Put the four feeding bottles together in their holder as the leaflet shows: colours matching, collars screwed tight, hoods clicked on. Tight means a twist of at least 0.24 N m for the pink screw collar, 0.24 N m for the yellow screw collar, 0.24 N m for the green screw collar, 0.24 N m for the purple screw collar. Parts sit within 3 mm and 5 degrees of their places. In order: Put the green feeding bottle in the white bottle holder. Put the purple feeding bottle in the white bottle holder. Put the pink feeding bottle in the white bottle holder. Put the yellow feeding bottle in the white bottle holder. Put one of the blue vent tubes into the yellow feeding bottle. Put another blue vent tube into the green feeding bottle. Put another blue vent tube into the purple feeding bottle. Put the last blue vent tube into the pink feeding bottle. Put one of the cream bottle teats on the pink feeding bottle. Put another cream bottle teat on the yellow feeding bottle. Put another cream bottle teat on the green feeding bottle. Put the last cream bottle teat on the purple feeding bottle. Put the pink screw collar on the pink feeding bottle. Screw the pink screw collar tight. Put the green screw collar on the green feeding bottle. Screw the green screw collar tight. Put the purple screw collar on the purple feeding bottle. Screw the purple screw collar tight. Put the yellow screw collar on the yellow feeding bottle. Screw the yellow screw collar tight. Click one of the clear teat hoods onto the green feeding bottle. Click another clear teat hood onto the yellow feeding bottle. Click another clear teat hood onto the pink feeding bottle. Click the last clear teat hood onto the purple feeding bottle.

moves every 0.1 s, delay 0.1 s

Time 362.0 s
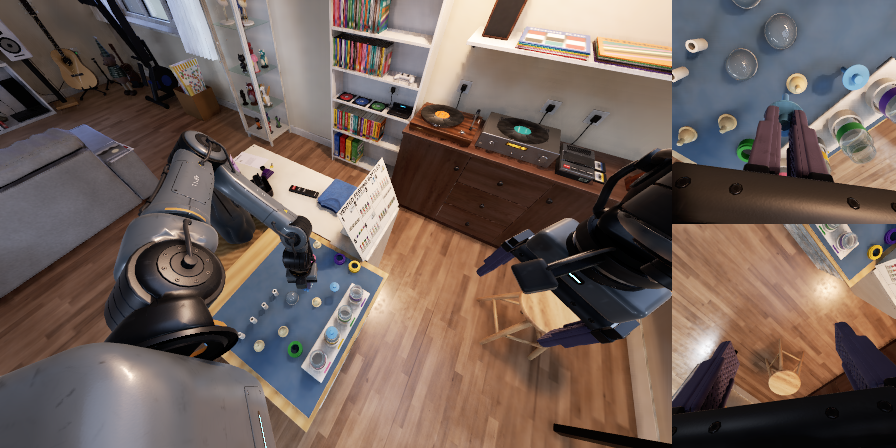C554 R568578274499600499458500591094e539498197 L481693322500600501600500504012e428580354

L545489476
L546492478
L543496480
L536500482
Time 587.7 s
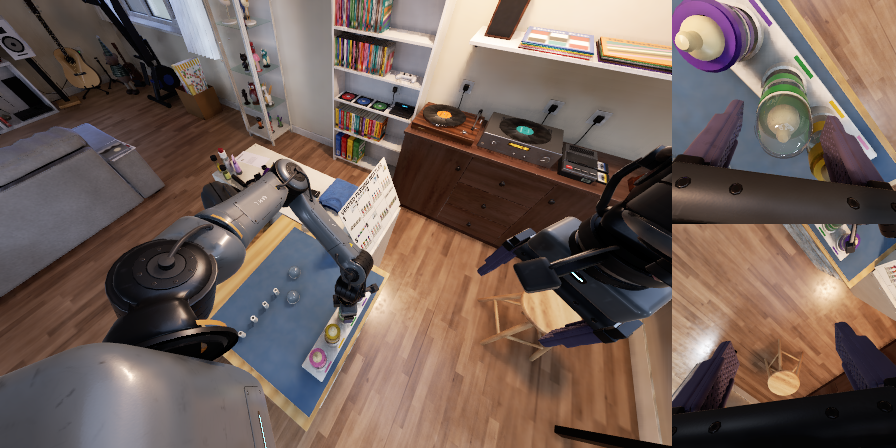C554 R562576274499600500459500591094e532496198 L509704306501600500511500401075e467595353

L495472505
L490472508
L482478515
L473487522500500500500
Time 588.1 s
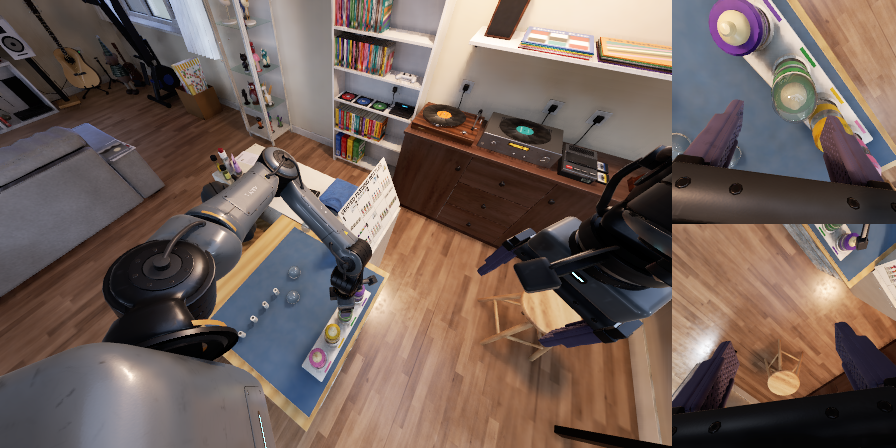C554 R569577274499600500458500591094e539497197 L511694308501600500512500401075e467590355

L465497528
L461506531
L461512533
L462516533
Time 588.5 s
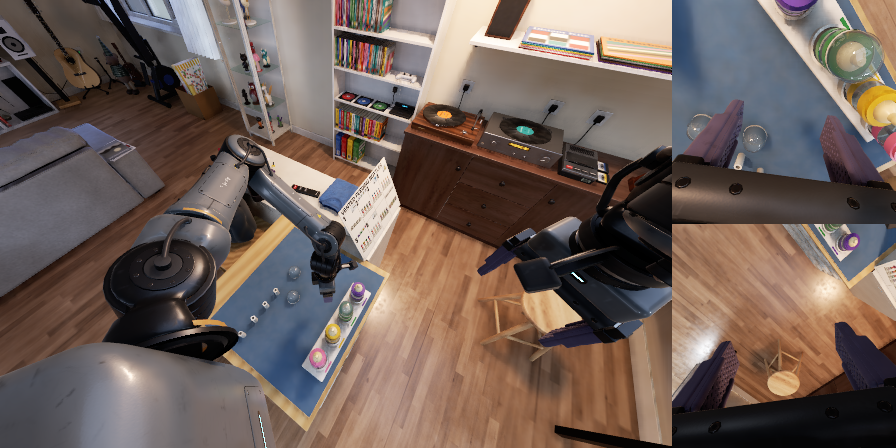C554 R562576274499600500459500591094e532496198 L490693322501600500511500401075e442582359

L462519532
L462522531500500499500
L463524531
L464525530
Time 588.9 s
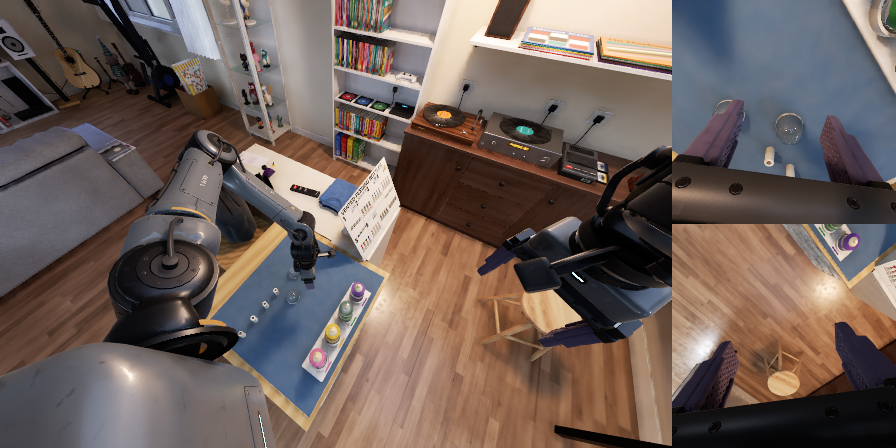C554 R562576274499600500459500591094e532496198 L471703338502600500511500401075e423578357

L466525529
L469524526
L474522522
L482519517
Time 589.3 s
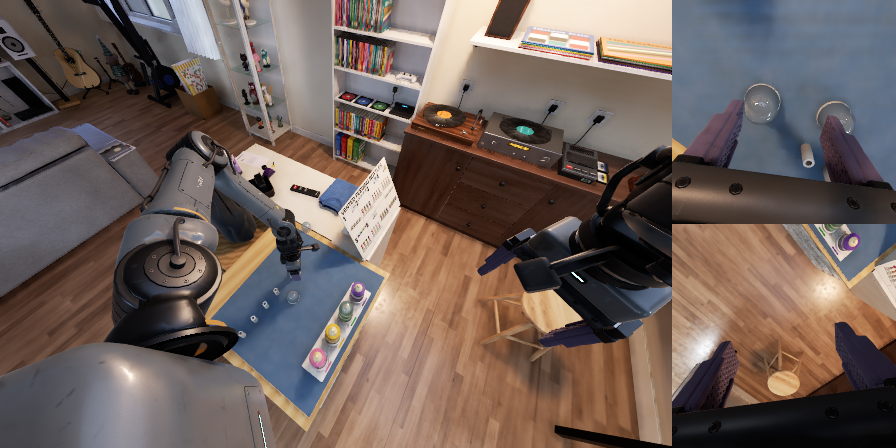C554 R562576274499600500459500591094e532496198 L457714349502600500511500401075e421579356

L488515512
L492511507
L495509504e506504501
L498506502e505502501
